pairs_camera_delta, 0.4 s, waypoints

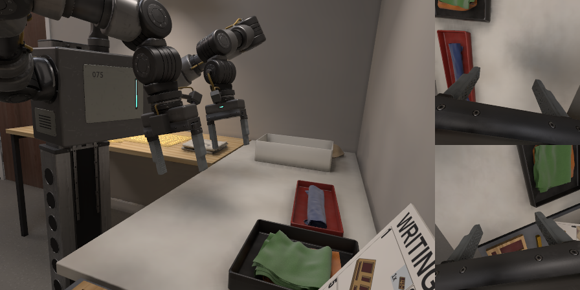R -75 44 598, 21 97 15, 88 -11 -47, 93. L 37 -6 853, 15 99 4, -86 11 49, 92. Base. Camera 1161, 5 -97 -22

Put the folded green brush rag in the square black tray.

R: position x=-12 y=-11 z=+6 rotation rx=+0.9 ry=+0.2 rz=+3.1 grip=+7 | L: position x=-9 y=-12 z=+12 rotation rx=+1.5 ry=-1.2 rz=+1.6 grip=+8 | base forward=+0 left=+0 turn_left=+0.0
